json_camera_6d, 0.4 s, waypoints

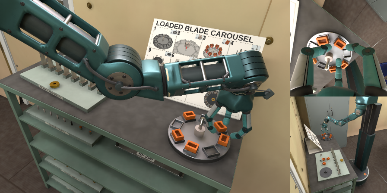R 236 94 631, -2 81 59, -41 53 -74, 46, tips 0 -31 152, 27 15 152, -29 17 152. Base. Camera 523, 4 -80 -59
{"arm": {"position": [0.236, 0.094, 0.631], "rotation": [0.913, 0.257, -0.316, -0.407, 0.530, -0.744], "gripper": 0.046, "thumb": [0.000, -0.031, 0.152], "index": [0.027, 0.015, 0.152], "middle": [-0.029, 0.017, 0.152]}, "base": [0.000, 0.000, 0.000]}

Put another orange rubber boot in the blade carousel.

{"arm": {"position": [0.144, 0.019, 0.628], "rotation": [0.989, 0.115, -0.095, -0.144, 0.581, -0.801], "gripper": 0.046, "thumb": [0.000, -0.032, 0.153], "index": [0.027, 0.015, 0.152], "middle": [-0.028, 0.016, 0.153]}, "base": [0.000, 0.000, 0.000]}
